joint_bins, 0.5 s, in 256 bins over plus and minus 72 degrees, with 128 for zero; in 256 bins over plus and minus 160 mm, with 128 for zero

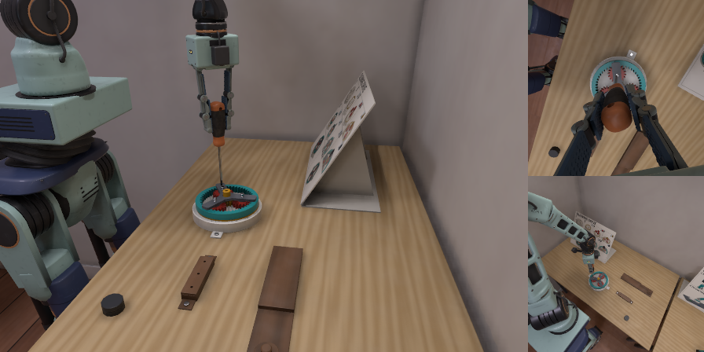R joints -57 19 -44 136 25 33 45, 339 98 221, 0 0 -100, 77 64 0, 31. Torso joints 450. Base. Camera 600 -701 466, -17 89 -42, 98 19 -1

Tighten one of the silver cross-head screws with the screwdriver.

149 123 151 129 113 125 35 37 128 128 128 128
